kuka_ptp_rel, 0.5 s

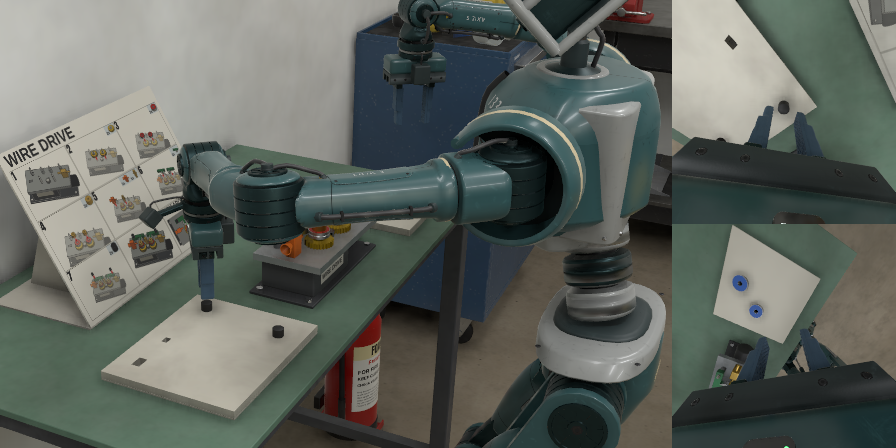R joints 106 73 -94 115 -80 99 -87, 387 -332 186, 0 0 -100, -77 -64 0, 45. L joints 88 40 -98 85 -91 80 -98, 521 214 43, 0 0 -100, 60 -80 0, 30. Torso joints 405. Base. Camera -234 1415 791, 37 -83 -41, -91 -42 3

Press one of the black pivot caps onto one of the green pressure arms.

L: PTP_REL {A1 -1.70, A2 -0.28, A3 -0.53, A4 -0.64, A5 -1.10, A6 -1.72, A7 -0.12}
